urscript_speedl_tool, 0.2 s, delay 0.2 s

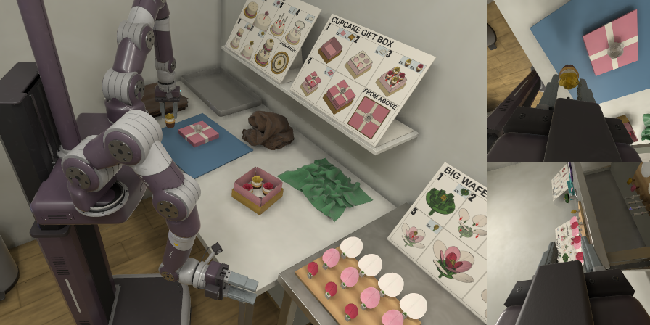R 65 863 544, 95 0 -32, 0 100 0, 47. L -266 826 1330, -1 100 0, 100 1 7, 38. Base. Camera 983, 3 62 78, 100 -5 0

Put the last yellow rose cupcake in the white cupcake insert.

speedl(in_tool([-0.001, 0.001, 0.002, 0.00, 0.00, 0.00]), a=5) # right
rq_move(126) # right
speedl(in_tool([-0.169, 0.161, 0.002, -0.01, 0.02, 0.00]), a=5) # left
rq_move(160) # left
set_base([0.000, 0.000, 0.00])
